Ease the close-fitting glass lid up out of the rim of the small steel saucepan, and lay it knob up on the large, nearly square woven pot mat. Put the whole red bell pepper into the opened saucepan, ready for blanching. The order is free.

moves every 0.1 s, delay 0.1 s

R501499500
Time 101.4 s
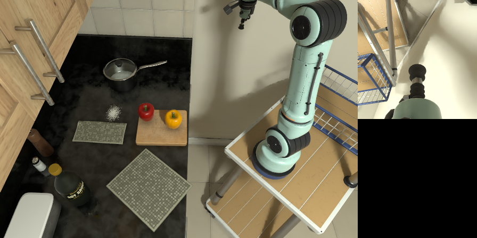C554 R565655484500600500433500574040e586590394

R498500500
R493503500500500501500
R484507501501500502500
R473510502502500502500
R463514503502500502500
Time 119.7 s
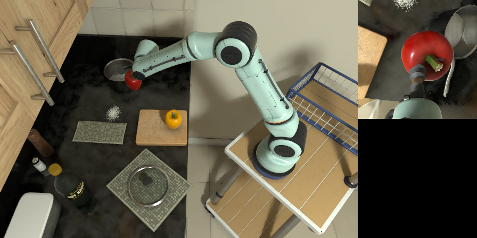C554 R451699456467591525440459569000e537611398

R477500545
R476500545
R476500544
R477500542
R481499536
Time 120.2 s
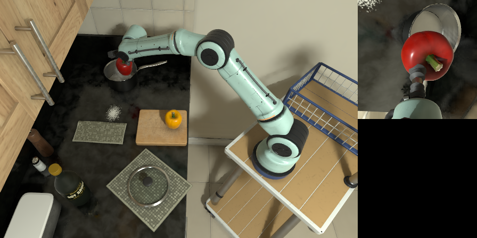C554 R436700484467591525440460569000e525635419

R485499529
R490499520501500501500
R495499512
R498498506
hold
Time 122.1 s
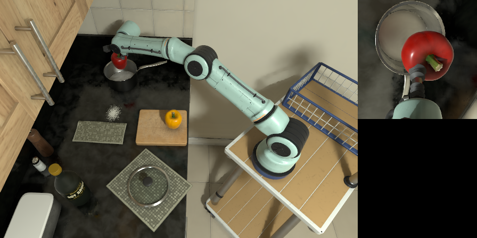C554 R429708496466591525440459569000e519651425

R498541502
R499538501
R499531501
R500521501
R501513500
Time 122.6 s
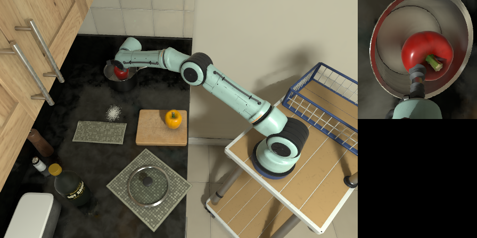C554 R427728497466591525440459569000e516660427

R501508500
R500505500
hold
hold
R501499500
hold
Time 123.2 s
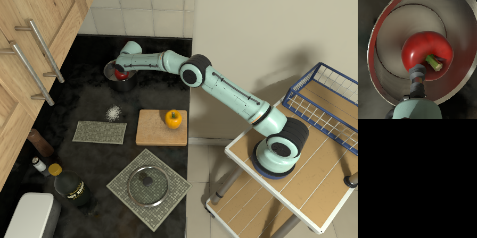C554 R427732497466591525440459569000e515663427

hold
hold
R501499500500500500530
hold
hold
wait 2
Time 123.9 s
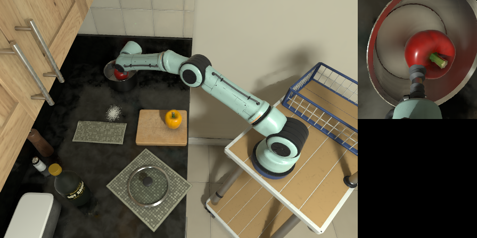C554 R427732497466591525440459569040e515662427

hold
hold
hold
R502496499
R504492498
R507484496
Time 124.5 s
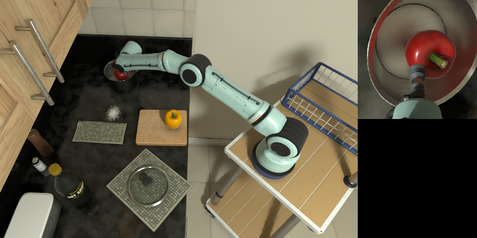C554 R428731496466591525440459569040e516660427

R511474493
R514465490
R518459487
R522457484
R526459481
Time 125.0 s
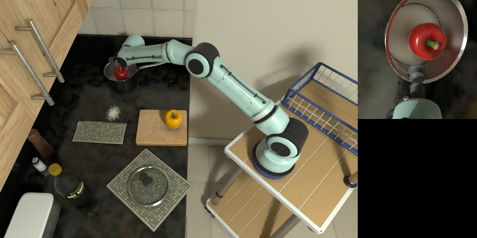C554 R433717492466591526440458569040e521644423

R526465481
R524472482
R520479486
R514486491
R508493495
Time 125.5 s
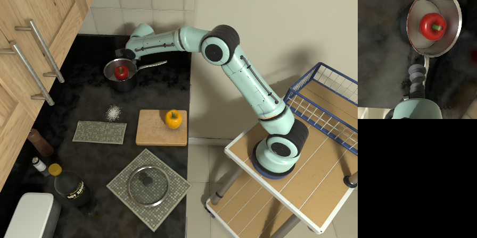C554 R446700482466591526440458569040e533623414

hold
hold
hold
hold
hold
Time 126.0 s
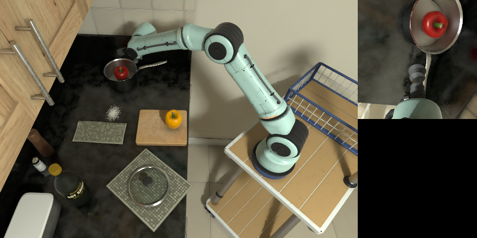C554 R448698481466591525440459569040e534621413

R502498500
hold
R502498500
hold
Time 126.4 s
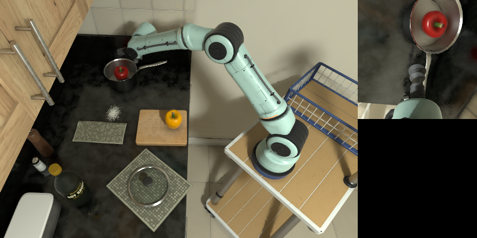C554 R448698481466591525440459569040e534621413

hold
hold
hold
hold
hold
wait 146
done
